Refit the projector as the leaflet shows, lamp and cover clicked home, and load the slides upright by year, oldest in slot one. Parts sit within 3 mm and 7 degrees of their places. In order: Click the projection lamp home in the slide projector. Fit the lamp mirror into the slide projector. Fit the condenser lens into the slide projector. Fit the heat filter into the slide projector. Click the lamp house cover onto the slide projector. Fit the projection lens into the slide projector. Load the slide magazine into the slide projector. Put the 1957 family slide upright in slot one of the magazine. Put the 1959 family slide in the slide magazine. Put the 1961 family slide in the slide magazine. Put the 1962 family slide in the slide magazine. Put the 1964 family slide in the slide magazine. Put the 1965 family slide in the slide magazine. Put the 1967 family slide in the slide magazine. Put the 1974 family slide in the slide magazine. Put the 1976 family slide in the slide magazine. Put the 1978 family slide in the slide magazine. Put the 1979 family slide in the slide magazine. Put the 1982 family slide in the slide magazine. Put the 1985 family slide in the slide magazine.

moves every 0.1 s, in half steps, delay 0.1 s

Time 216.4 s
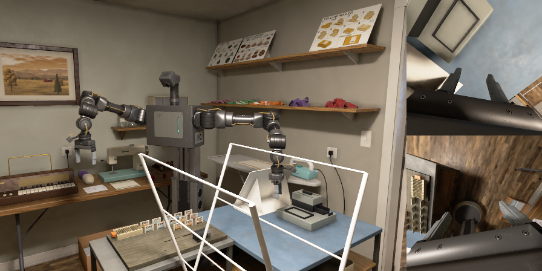C508 R337596642500600500410500543110e322510700 L596638628507600496462499408058e600542683

L387500456501470502500
L388500458501470504500
L386500458499468504500
L386500460499468504500
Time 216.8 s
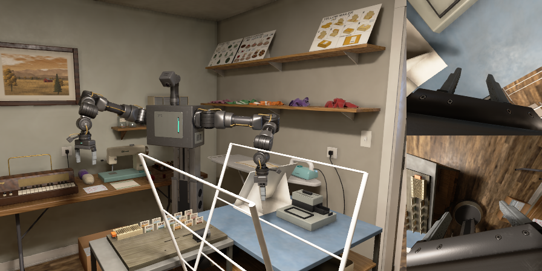C508 R337596643500600500410500543110e322510700 L574638619506600497482498402058e595542667

L384500461499468504500
L386500460499468504500
L386500460499468504500
L386498460499468502500
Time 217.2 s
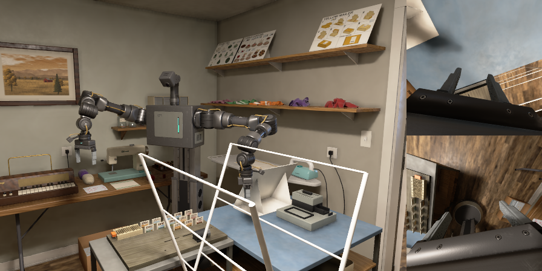C508 R337596643500600500410500543110e322510700 L551638611505600497505497400058e586543649

L386498460499470502500
L385498456499468502500e419498409
L391500455502468499500
L396498445504470493500
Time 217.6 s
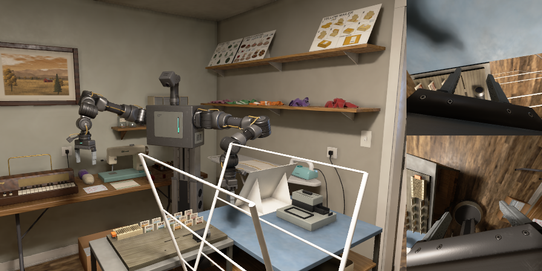C508 R337596643500600500410500543110e322510700 L529638603504600498526497404058e570543631

L403500439508472485500e366490404
L413502431513474480500e342476407
Re500500500 L420502425514474477500e320470417
L429516429516476477500e316494435
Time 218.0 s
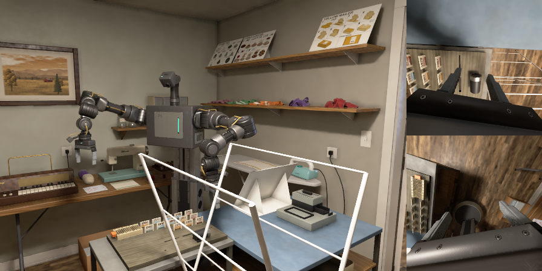C508 R337596643500600500410500543110e322510700 L512638593512599504542499409058e549541617

L443536440513480480500e332524459
L464556463511488486500e375554480
L482564480504494493500e424558495
L496560495e463550500
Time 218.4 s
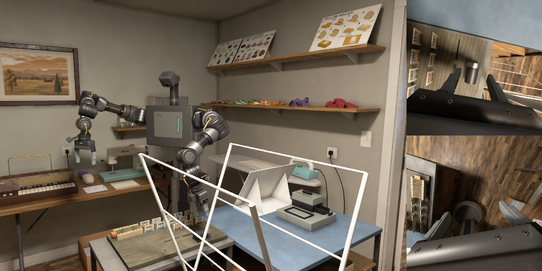C508 R336596642500600500410500543110e322510700 L499646580525595517555501416058e513547608

L502546499e482532501
L502524501
L500508500
L500500500500500500500
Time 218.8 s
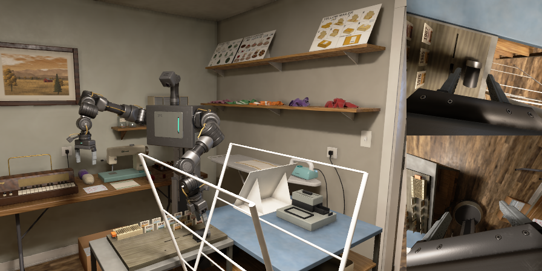C508 R337596643500600500410500543110e322510700 L499654580526595517555500416058e510552608

hold
hold
hold
L500500500
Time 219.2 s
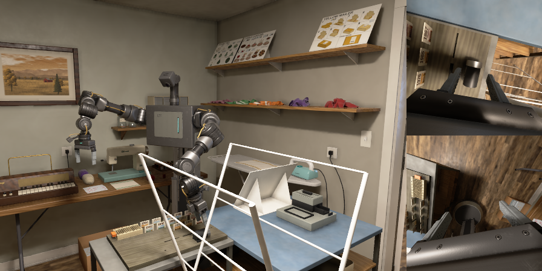C508 R337596643500600500410500543110e322510700 L499654580526595517555500416058e510552608

L498510501
L499528502
L499544502
L500550500
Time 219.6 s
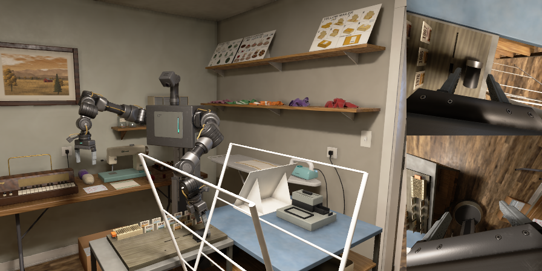C508 R337596643500600500410500543110e322510700 L499656580526595517555500416058e509554609

L500548500
L500540500
L500526500498500501500
hold
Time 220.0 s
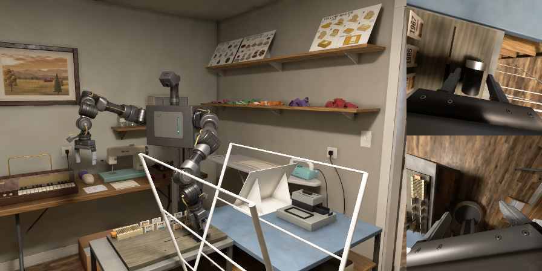C508 R337596642500600500410500543110e322510700 L499665580526595518555501417058e505561610

L500502500
hold
hold
L500500500500500500460
L501500502500500500460
